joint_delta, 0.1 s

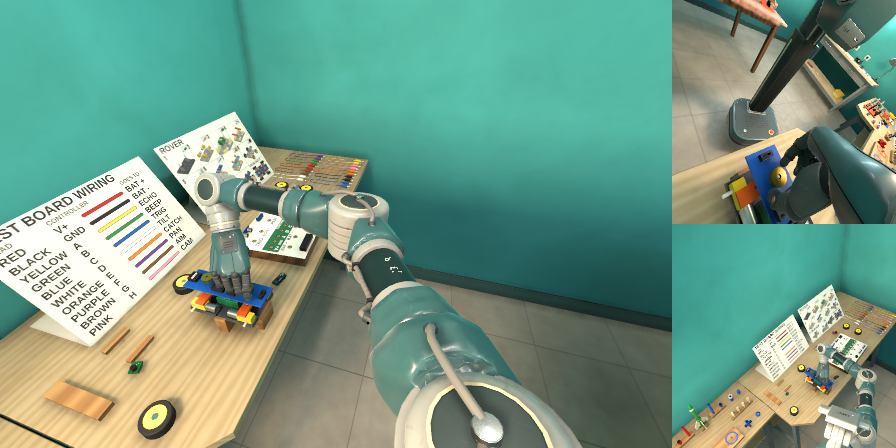R joints 77 46 -78 59 109 -112 -127, 529 -308 876, 0 0 -100, -81 59 0, 19, tips 15 23 124, 16 70 126, 6 44 74, -10 40 65, -22 39 58. Torso joints 645. Base. Head -53 37. Camera 106 -75 1381, 48 -64 -60, -80 -60 0

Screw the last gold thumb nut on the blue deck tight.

R500499500500499500501499t500500500i500500500m500500500r500500500l501500502 B500500500 E501500
